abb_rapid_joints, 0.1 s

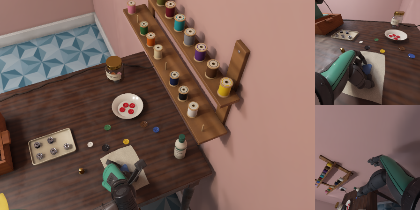R joints 2 23 -30 140 9 -37 98, 416 39 291, 26 96 -9, 96 -26 -4, 96, tips 15 -12 123, 21 106 124, 4 106 125, -13 107 122, -28 104 102. L joints -15 12 7 118 145 91 -48, 338 448 2, 46 31 -83, 56 -83 0, 23, tips 17 -20 107, 17 -72 108, 6 -44 66, -10 -42 58, -22 -41 53. Torso joints 230. Camera 260 16 983, 23 53 -82, 92 -39 1
T_ROB_R: MoveAbsJ [1.7,22.5,-30.1,140.3,8.5,-37.3,97.5], vmax, fine, tool0;
T_ROB_R: g_MoveTo 96.0;
T_ROB_R: Set_thumb [14.9,-11.9,123.1];
T_ROB_R: Set_index [21.1,105.6,124.2];
T_ROB_R: Set_middle [3.9,106.2,125.3];
T_ROB_R: Set_ring [-12.6,106.7,121.6];
T_ROB_R: Set_little [-28.1,104.4,102.2];
T_ROB_L: MoveAbsJ [-14.8,11.6,6.9,117.8,145.0,91.4,-48.0], vmax, fine, tool0;
T_ROB_L: g_MoveTo 23.2;
T_ROB_L: Set_thumb [17.1,-19.9,107.0];
T_ROB_L: Set_index [16.9,-71.8,108.0];
T_ROB_L: Set_middle [6.2,-44.3,65.8];
T_ROB_L: Set_ring [-9.6,-41.8,58.4];
T_ROB_L: Set_little [-21.8,-40.7,52.8];
Set_torso [229.6];

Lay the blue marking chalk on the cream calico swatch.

T_ROB_L: g_MoveTo 26.7;
T_ROB_L: Set_thumb [16.3,-17.5,107.0];
T_ROB_L: Set_index [16.0,-75.6,107.9];
T_ROB_L: Set_middle [6.2,-44.3,71.8];
T_ROB_L: Set_ring [-9.6,-40.8,62.2];
T_ROB_L: Set_little [-21.8,-40.7,55.6];
